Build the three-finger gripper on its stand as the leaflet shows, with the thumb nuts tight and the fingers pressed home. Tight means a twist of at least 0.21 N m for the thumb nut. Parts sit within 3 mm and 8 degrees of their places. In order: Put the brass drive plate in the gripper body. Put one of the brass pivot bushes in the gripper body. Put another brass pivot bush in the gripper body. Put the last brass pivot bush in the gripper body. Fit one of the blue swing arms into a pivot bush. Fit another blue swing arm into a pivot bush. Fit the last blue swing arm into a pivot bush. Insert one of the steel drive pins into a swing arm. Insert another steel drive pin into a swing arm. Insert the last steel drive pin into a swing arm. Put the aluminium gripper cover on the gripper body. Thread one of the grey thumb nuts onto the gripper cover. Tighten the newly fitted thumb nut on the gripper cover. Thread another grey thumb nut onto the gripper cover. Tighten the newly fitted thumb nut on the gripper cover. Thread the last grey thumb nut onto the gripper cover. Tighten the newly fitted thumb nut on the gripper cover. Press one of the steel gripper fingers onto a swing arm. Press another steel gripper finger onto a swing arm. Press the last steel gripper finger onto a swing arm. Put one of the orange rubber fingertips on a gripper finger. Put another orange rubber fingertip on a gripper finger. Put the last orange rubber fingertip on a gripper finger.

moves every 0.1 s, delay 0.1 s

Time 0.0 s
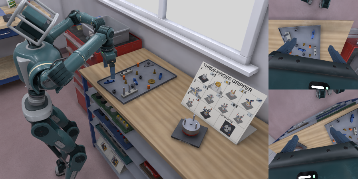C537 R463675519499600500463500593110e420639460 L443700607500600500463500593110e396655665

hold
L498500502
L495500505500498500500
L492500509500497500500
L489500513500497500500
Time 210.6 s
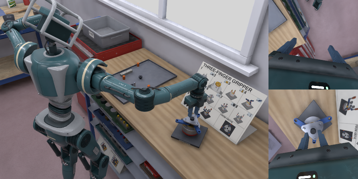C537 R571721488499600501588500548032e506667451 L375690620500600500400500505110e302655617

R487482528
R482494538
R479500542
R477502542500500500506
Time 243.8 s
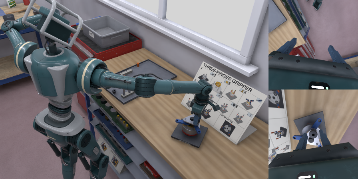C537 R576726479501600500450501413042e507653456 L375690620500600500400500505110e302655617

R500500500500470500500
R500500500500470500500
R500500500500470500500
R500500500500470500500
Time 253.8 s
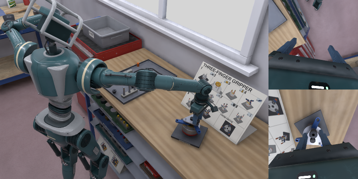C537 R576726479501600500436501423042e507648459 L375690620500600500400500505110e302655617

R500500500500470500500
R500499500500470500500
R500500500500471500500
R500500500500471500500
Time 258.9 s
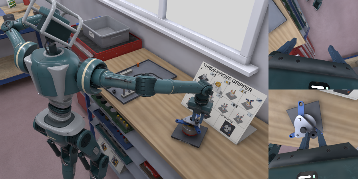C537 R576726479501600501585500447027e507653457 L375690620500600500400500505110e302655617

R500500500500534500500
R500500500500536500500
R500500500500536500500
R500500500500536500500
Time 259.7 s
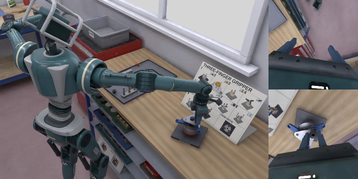C537 R576726479502600500496500400027e507649459 L375690620500600500400500505110e302655617

R500500500501536500500
R500500500501536500500
R500500500500537500500
R500500500500537500500
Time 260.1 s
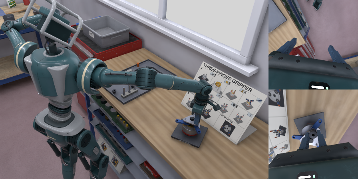C537 R576726479502600500443501418027e508647460 L375690620500600500400500505110e302655617

R500500500500536500500
R500500500500527500500
R500500500500513500500
hold
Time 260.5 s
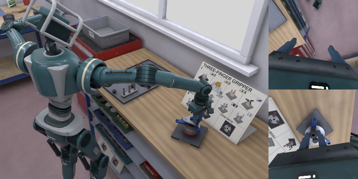C537 R576726478501600499413501451027e508645462 L375690620500600500400500505110e302655617

hold
R500500500500500500515e502490511
hold
hold
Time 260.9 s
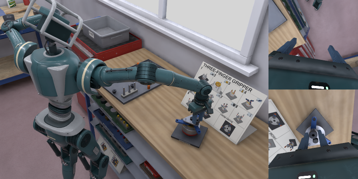C537 R576727478501600499412500452036e508643464 L375690620500600500400500505110e302655617

hold
hold
hold
hold
hold
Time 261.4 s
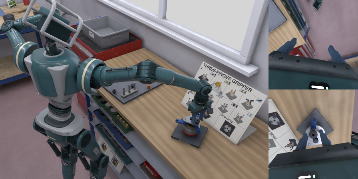C537 R576726479501600499412501452042e508642465 L375690620500600500400500505110e302655617

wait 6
R500500500500500500496
hold
R500500500500500500496
hold
R500500500500500500496
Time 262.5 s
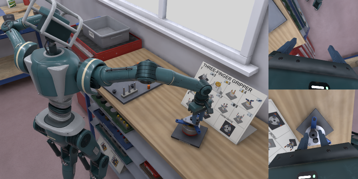C537 R576726479501600499412501452034e508642465 L375690620500600500400500505110e302655617

hold
R500500500500500500496
hold
R500500500500500500496
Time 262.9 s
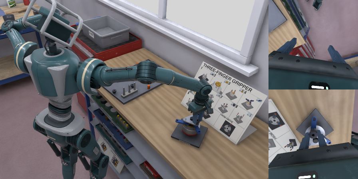C537 R576727479501600499412501452027e508642465 L375690620500600500400500505110e302655617

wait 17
R500500500500503500500
R500500500500509500500
R500500500500514500500
R500500500500515500500
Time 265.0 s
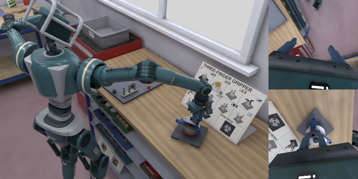C537 R576727478501600499409501458027e508642465 L375690620500600500400500505110e302655617

R500500500500515500500
R500500500500515500500
R500500500501515500500
R500500500501515500500
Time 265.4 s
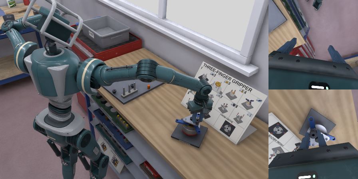C537 R576727478501600499402501480027e509641467 L375690620500600500400500505110e302655617

R500500500500515500500
R500500500500515500500
R500500500500515500500
R500500500500515500500
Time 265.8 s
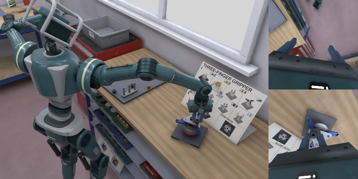C537 R576727478501600499400501503027e509640468 L375690620500600500400500505110e302655617

R500500500500515500500
R500500500500515500500
R500500500500515500500
R500500500500515500500
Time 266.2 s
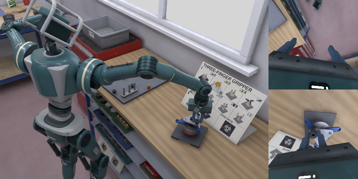C537 R576727478500600499404501526027e509639470 L375690620500600500400500505110e302655617

R500500500500515500500
R500500500500515500500
R500500500500511500500
R500500500500505500500
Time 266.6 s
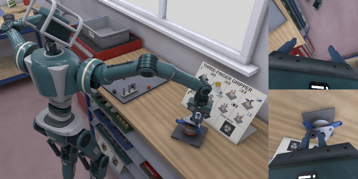C537 R576727478500600499412501548027e510637472 L375690620500600500400500505110e302655617

hold
hold
R500500500500508500500
R500500500501522501500
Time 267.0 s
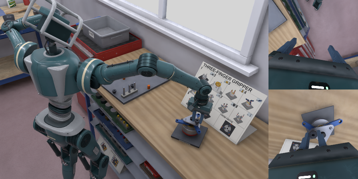C537 R576727478500600499415501552027e510637472 L375690620500600500400500505110e302655617

R500500500501532501500
R500500500500535500500
R500500500500535500500
R500500500500535500500
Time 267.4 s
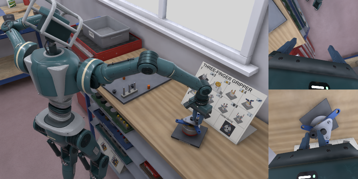C537 R576727479499600500444500583027e510636475 L375690620500600500400500505110e302655617

R500500500500532500500
R500500500500526500500
R500500500500521500500
R500500500500520500500
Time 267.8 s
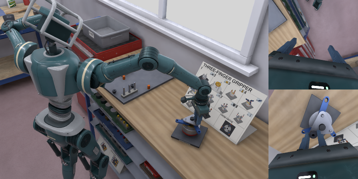C537 R576727479499600500489500599027e511634481 L375690620500600500400500505110e302655617

R500500500500520501500
R500500500500517501500
hold
hold
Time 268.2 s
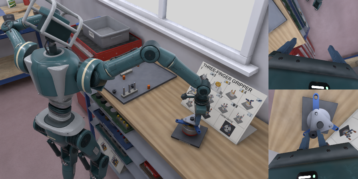C537 R576727479499600501518499598027e514633496 L375690620500600500400500505110e302655617

hold
R500500500500500500515
hold
hold
